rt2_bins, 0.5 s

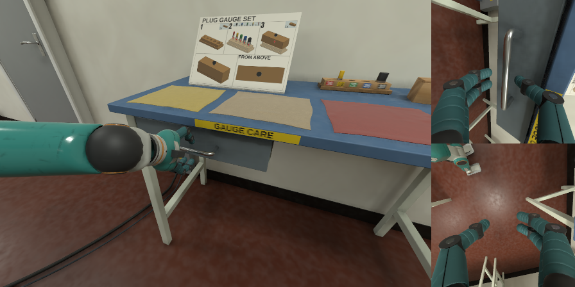R 279 -460 1005, 2 0 -100, 96 -28 2, 46, tips 0 -32 145, 12 31 147, -12 31 146. L 531 235 773, 84 -1 -54, 54 -2 84, 38, tips 0 28 146, 12 -27 147, -12 -27 147. Base. Head 20 31. Camera 192 31 1035, 80 29 -52, 34 -94 0

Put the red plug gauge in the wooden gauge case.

0 128 128 128 128 128 128 160 128 128 128 128 128 128 128 128 128 128 128 128 128 128 128 215 128 122 128 128 134 128 128 134 128 128 128 128 128 128
